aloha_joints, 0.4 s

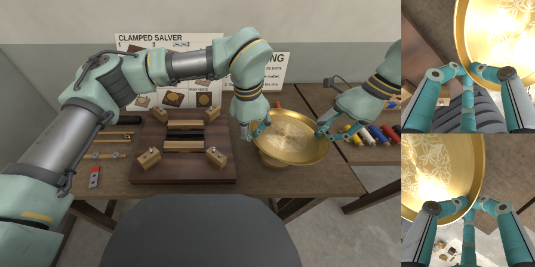R joints 106 72 -96 107 -104 107 -89, 423 -362 920, 0 26 -97, 1 -97 -26, 2, tips 0 -9 146, 7 6 145, -7 6 145. L joints 92 0 -80 94 -120 102 -27, 420 -150 920, 0 -26 -97, 2 -97 26, 1, tips 0 12 145, 6 -4 145, -6 -4 145. Torso joints 255. Base. Head 0 49. Camera 104 -3 1288, 66 0 -75, 0 -100 0
[1.612, 0.005, -1.393, 1.638, -2.097, 1.788, -0.469, 0.01, 0.000, 0.012, 0.145, 0.006, -0.004, 0.145, -0.006, -0.004, 0.145, 1.846, 1.259, -1.684, 1.870, -1.824, 1.860, -1.552, 0.02, 0.000, -0.009, 0.146, 0.007, 0.006, 0.145, -0.007, 0.006, 0.145, 0.255, 0.000, 0.000, 0.000, 0.000, 0.850]

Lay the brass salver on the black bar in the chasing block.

[1.618, 0.002, -1.392, 1.634, -2.093, 1.794, -0.472, 0.01, 0.000, -0.003, 0.137, -0.005, 0.010, 0.134, 0.007, 0.009, 0.134, 1.865, 1.255, -1.699, 1.868, -1.822, 1.864, -1.553, 0.00, 0.000, 0.005, 0.138, 0.001, -0.009, 0.138, 0.001, -0.010, 0.136, 0.255, 0.000, 0.000, 0.000, 0.000, 0.850]
